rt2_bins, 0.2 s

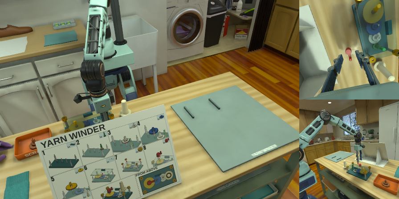R 576 -135 92, 0 0 -100, -100 -1 0, 50. Base. Camera 1270 -192 740, -74 28 -61, 39 92 -6

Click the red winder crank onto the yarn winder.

0 129 127 125 128 129 134 163 128 128 128
